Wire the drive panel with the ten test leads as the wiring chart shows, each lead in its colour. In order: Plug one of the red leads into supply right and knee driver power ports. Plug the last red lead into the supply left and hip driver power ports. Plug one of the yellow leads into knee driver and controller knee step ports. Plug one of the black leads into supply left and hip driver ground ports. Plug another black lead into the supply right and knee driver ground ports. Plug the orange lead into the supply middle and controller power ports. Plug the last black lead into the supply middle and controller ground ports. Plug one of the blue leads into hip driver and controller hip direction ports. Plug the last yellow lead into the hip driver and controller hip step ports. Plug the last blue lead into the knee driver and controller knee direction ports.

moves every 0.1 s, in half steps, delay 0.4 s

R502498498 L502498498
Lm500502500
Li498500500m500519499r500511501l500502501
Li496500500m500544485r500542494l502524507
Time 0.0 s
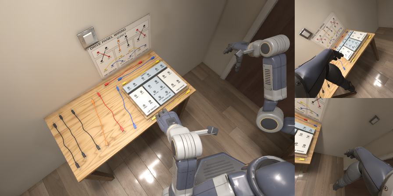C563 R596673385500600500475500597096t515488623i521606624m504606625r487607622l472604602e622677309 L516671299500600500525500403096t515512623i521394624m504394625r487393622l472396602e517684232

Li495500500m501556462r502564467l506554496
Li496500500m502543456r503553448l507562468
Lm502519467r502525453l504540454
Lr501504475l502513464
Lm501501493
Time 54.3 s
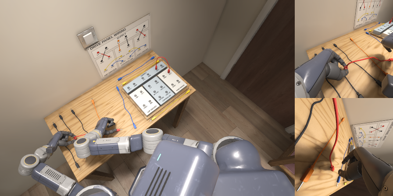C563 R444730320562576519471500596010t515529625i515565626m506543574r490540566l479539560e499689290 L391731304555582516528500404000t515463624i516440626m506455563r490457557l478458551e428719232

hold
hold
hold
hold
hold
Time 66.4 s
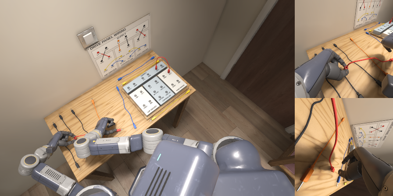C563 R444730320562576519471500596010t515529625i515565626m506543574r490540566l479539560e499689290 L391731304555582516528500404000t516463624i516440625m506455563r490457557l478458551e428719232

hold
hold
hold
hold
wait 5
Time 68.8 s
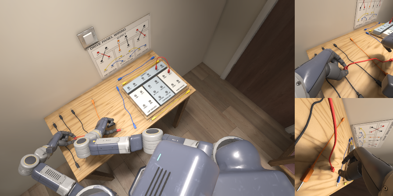C563 R444730320562576519471500596010t515529625i515565626m506543574r490540566l479539560e499689290 L391731304555582516528500404000t514463625i516441625m506455563r490457557l478458551e428719232

hold
hold
hold
hold
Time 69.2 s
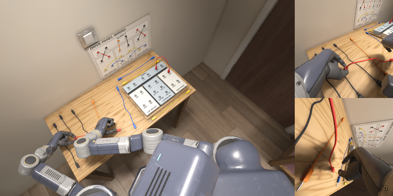C563 R444730320562576519471500596010t515529625i515565626m506543574r490540566l479539560e499689290 L391731304555582516528500404000t515463625i516441625m506455563r490457557l478458551e428719232

R507502493500498500500
R512508488
R512520488500498500500
R510528490500498500500
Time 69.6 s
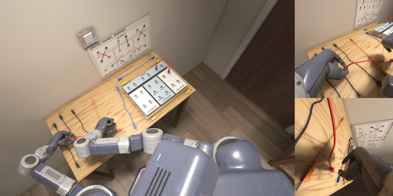C563 R444730320562576519471500596010t515529625i515565626m506543574r490540566l479539560e499689290 L391731304555582516528500404000t515463625i516441625m506455563r490457557l478458551e428719232

R508532491
R505530497t500505500i501495500
R504522499t500506500i501494500
R502516498t500506500i501494500
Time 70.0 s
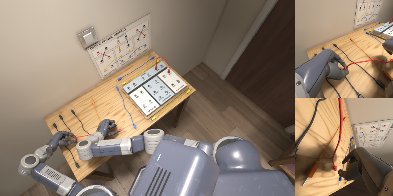C563 R446733318562576519470500595010t515529625i515565626m506543574r490540566l479539560e500691290 L391731304555582516528500404000t515463625i516441625m506455563r490457557l478458551e428719232

R502508498t500506500i501494500
Rt500504500i500495500
Rt500507497i501492497r500500499l500500499
Rt501513495i502486494m500500497r500500497l501500497
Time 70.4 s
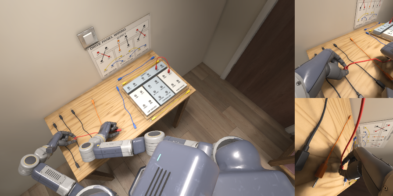C563 R446739317562576520470500595003t515533625i516560626m506543574r490540566l479539560e501693288 L391731304555582516528500404000t515463625i516441625m506455563r490457557l478458551e428719232

hold
Rt501508497i501493497m500500497r500500497
R502492500m500500497r500500497l501500497 L502494500
R503482505500500502500i501493498m500500497 L503490505
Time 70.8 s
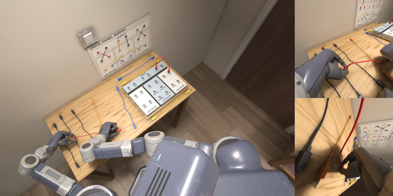C563 R446740317562576520470500595001t515535625i516558626m506543574r490540566l478539559e501693288 L391731304555582516528500404000t515463625i516441625m506455563r490457557l478458551e428719232

R505472517499498508500m500500497r500500497 L512484523
R508468534495498515500t501507498m500500497r500500497l500500498 L521478542500504500500
R513464553492498523500 L531476566500506500500
R514464568488498530500m500500497r500501498l500501498e549514555 L538474584500508500500
